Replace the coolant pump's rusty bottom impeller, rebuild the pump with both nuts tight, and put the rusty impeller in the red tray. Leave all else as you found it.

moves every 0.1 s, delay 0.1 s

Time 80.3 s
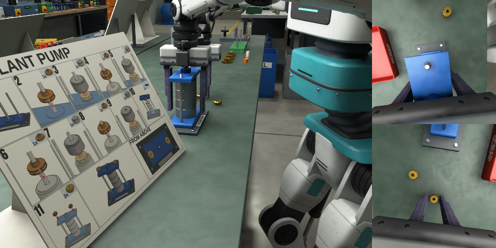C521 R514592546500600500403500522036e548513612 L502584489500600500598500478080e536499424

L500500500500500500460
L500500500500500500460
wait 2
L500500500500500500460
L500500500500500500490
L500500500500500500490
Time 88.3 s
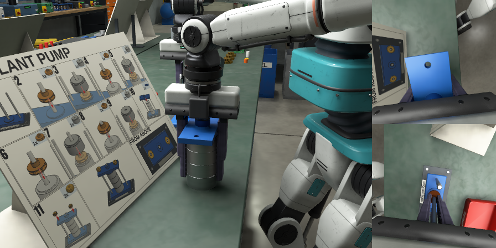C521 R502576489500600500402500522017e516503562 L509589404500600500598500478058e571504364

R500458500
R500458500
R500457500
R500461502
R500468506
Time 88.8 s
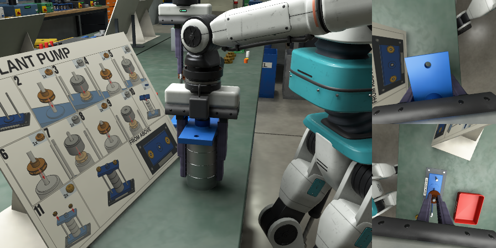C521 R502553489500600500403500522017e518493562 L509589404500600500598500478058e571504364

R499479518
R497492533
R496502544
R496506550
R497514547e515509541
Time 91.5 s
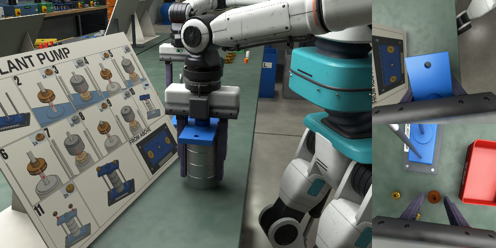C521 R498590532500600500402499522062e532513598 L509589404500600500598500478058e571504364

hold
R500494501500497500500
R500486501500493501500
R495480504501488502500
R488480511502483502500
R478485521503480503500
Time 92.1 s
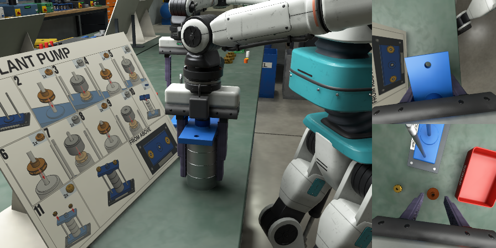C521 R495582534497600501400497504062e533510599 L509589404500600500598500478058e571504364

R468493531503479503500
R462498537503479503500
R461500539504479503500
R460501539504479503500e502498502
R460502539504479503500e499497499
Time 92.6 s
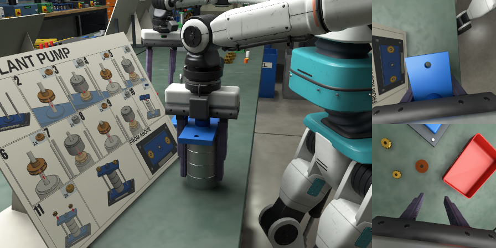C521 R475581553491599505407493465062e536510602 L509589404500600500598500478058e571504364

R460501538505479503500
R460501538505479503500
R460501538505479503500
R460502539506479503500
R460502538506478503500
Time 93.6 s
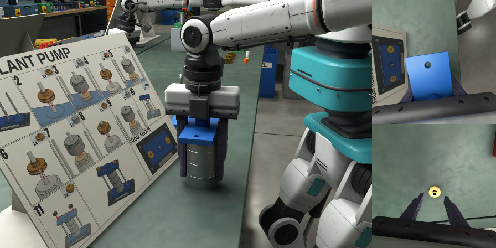C521 R438582590479597511452500412062e527512591 L509589404500600500598500478058e571504364

R498500501501499501500
hold
hold
hold
R501504499
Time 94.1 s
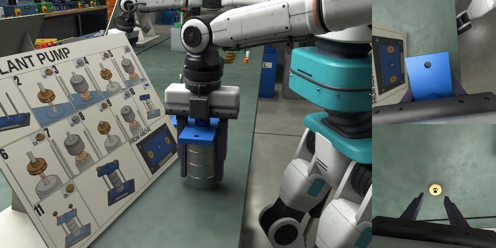C521 R437582590478597512453500412062e527512591 L509589404500600500598500478058e571504364

R501508497
R501514498
R500517499
R500516500
R500511500
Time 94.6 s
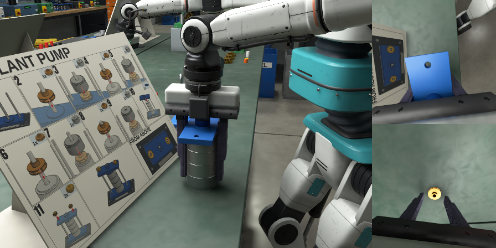C521 R437590589478597512453500412062e526515590 L509589404500600500598500478058e571504364

R501505500
R501501500
hold
R500500501
hold
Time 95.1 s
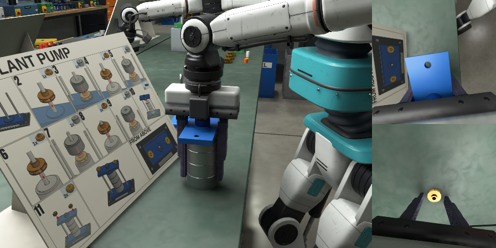C521 R437591589478597512453500412062e526516590 L509589404500600500598500478058e571504364

R500500500500500500460
R500500500500500500460
R500500500500500500460
hold
R501499500500500500460
R501499500500500500490
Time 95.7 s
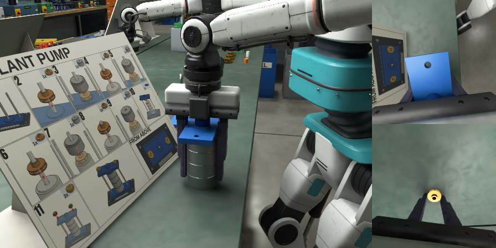C521 R437591589478597512453500412040e526516590 L509589404500600500598500478058e571504364

R500498501500500500490
R501493500500500500490
R505488499
R516489497
R527494495
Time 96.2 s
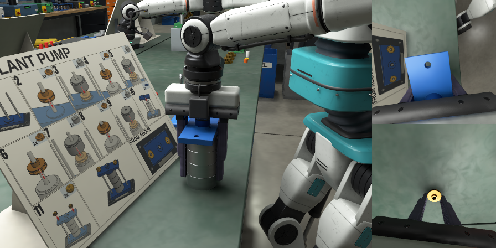C521 R441587588478597512453500412040e529514594 L509589404500600500598500478058e571504364

R531499495
R528503495
R518509497
R507512499
R502509500
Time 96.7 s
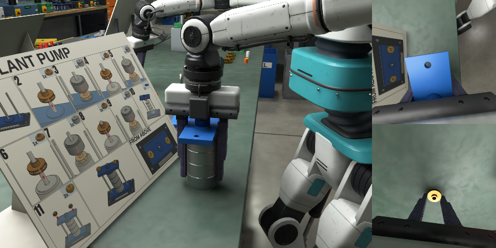C521 R452590586478597512453500412040e537514603 L509589404500600500598500478058e571504364

hold
hold
hold
R500500500500500500522
hold
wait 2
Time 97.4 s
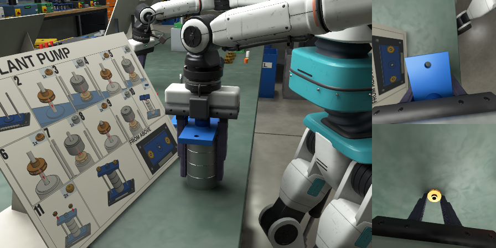C521 R452591586478597512453500412055e537514603 L509589404500600500598500478058e571504364

hold
hold
R500496501
R500490501
R501486500498500498500
R503485499496500493500
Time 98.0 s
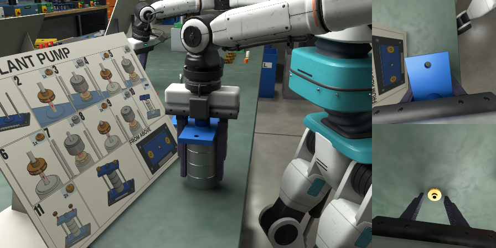C521 R452588586479597512453500412062e537513603 L509589404500600500598500478058e571504364

R503487499494500489500
R503490498493500488500
R503492498494500489500
R503495499496500492500
R502497499498500496500
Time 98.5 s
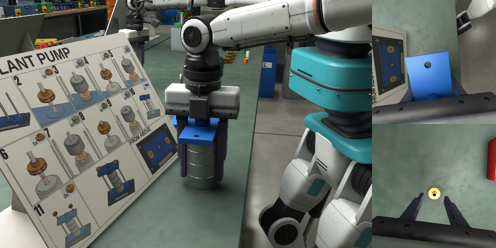C521 R453582585498600501453499412062e529512594 L509589404500600500598500478058e571504364

hold
hold
hold
R500507501500500500474
R500514501
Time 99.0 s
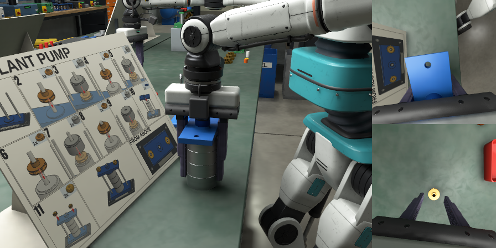C521 R454583585500600500453500412062e529512594 L509589404500600500598500478058e571504364

R500518500
R501517499
R500510500
hold
hold
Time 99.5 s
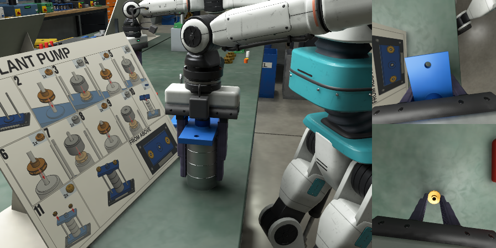C521 R454590585500600500453500412036e528515593 L509589404500600500598500478058e571504364

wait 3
R501499500500500500464
hold
R500500500
hold
hold
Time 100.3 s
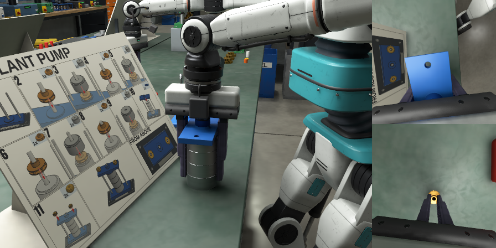C521 R454589585500600500453500412017e528515593 L509589404500600500598500478058e571504364

hold
R501496500500502500500
R501488499500505500500
R504480492500509500500e503487504 Le500500500
R510476480500512500500
R516476468500514500500
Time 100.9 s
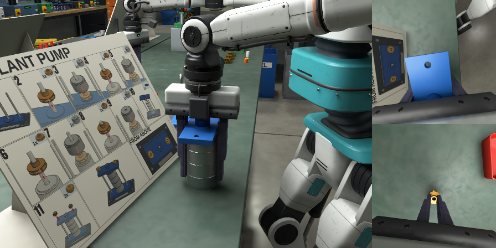C521 R456582581500600500442500419017e530511595 L509589404500600500598500478058e571504364

R520478461500515499500
R521479458499516499500
R522479457499516500500
R522480457499515499500
R521480457499515499500
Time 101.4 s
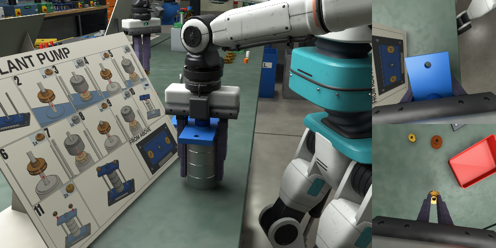C521 R467571558499600500421500439017e532506597 L509589404500600500598500478058e571504364

R521480457499516499500
R522480457499516500500
R522480457500515500500e493486487
R521480457500515499500
R521480457499516499500
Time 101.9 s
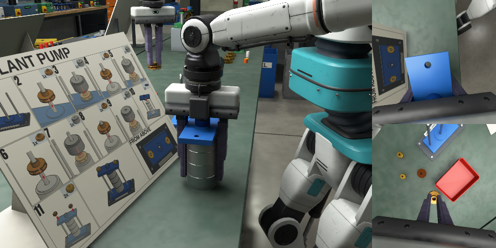C521 R479560535500600501406500465017e528500591 L509589404500600500598500478058e571505364

R521480457499516500500
R522480457500515500500
R522480457500515499500
R522482457499515500500
R522486456499515500500
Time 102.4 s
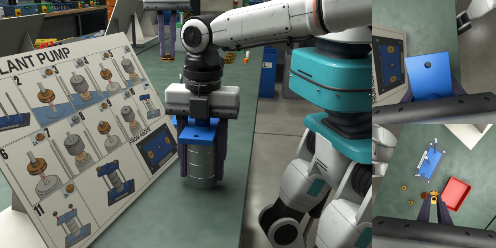C521 R491549511500600501400500493017e523493578 L509589404500600500598500478058e571505364

R522490456499516500500e493486470
R522495456499516500500e494486468
R519500463500514500500
R513505475500510499500
R506506487499506500500
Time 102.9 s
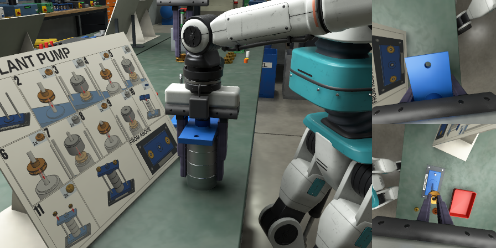C521 R501548490500600501402500520017e519488562 L509589404500600500598500478058e571504364

R502503495499503500500
R501500499
hold
hold
R500503501
R500507501
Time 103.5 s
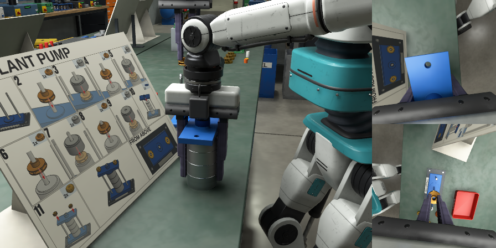C521 R502549489500600500402500522017e519488562 L509589404500600500598500478058e571504364

R500510500
R500512500
R500520501
R500529501
R500534501
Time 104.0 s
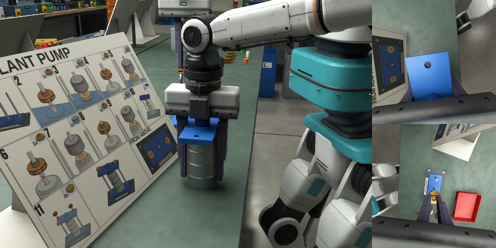C521 R502557489500600500402500522017e518493562 L509589404500600500598500478058e571504364

R500534501
R500535501
R500534501
R500530501
R500526501
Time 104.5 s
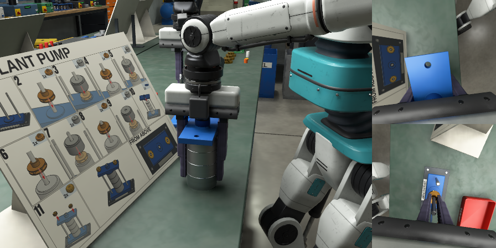C521 R502576489500600500402500522017e516502562 L509589404500600500598500478058e571504364

R500519501
R500513501
hold
R500501501
hold
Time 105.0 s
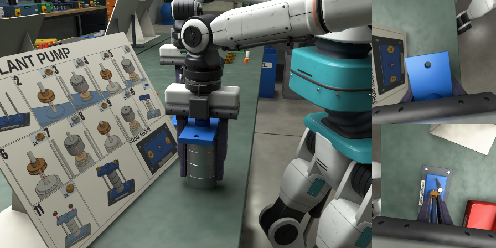C521 R501584489500600500402500522017e516505562 L509589404500600500598500478058e571504364

hold
R500500500
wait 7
R500500500500500500523
hold
hold
hold
hold
hold
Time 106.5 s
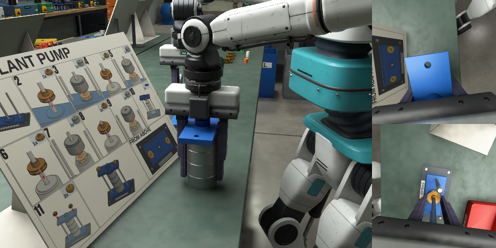C521 R501584489500600500402500522040e515505562 L509589404500600500598500478058e571504364

R501497500 L500496500
R501489501 L500491500
R500479501 L500482500
R500467501 L499468501
R501458501 L500458501
R501455501 L500453500
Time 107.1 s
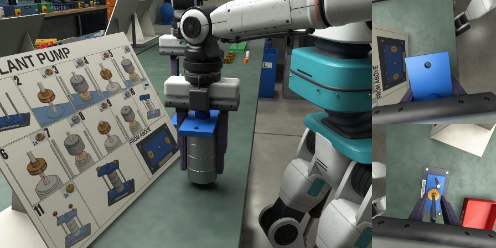C521 R501573489500600500402500522040e517499562 L509581404500600500598500478058e572501364

R501455501 L500452500
R500456501 L500452501
R501461504 L500453502e500481505
R504475516 L499453507e498480507
R507490530 L499456515e494481510
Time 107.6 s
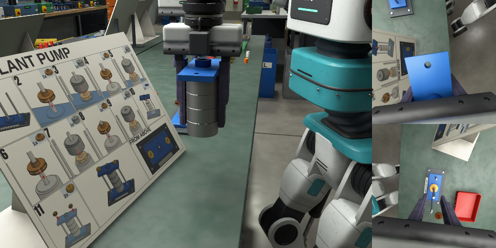C521 R502550490500600500402500522040e519490565 L509557404500600500598500478058e573492366

R510499544 L498463527e489482514
R512504552 L497472537e484483518
R512511553 L497483544e480487521
R512518550 L496491547e479489523
R510528545 L497496547e479491525
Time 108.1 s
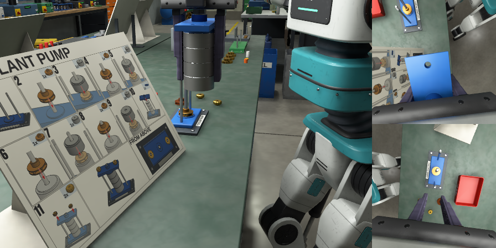C521 R507552515500600499402500522040e529494590 L507544422500600500598500478058e563485376

R509537540 L497496547e479492526
R509541537 L496496548e479493528
R509541536 L496496548e480493531
R508542535 L497497547e481494533
R508539532 L497496547e483494534
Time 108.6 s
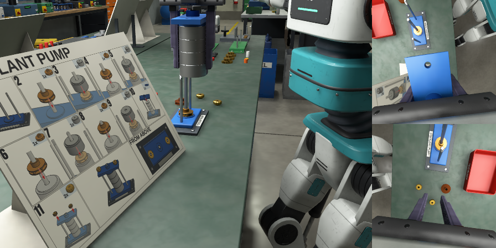C521 R512573536500600500402500522040e542506607 L505544448501600500598499478058e552481392

R506529525 L496496547e484495536
R504518517 L496496547e485496538
R502508508 L497497547e487497539
L497497546e489499539
R501500500 L497496543e492500538
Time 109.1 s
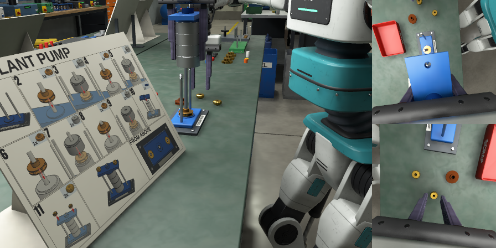C521 R514585546500600500402500522040e548510613 L503545474501600500598499478058e543480414

L497496537e494500534
L499499525e497501522
L499501512e499501510
L499499503e500500503
L500496500e500499500
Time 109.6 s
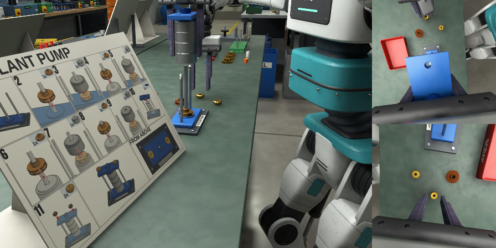C521 R514585546500600500402500522040e548510613 L502546489500600500598500478058e541482425

Le501498499
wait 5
L501495500
hold
hold
L501501500
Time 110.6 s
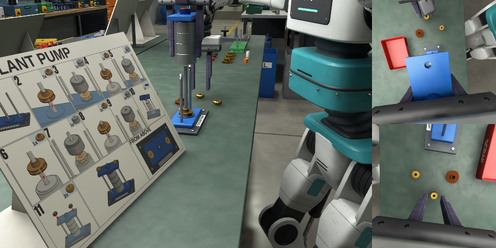C521 R514585546500600500402500522040e548510613 L502546489500600500598500478058e541481425

L501508500
L501513499
L501514500
L501512500
L501510500
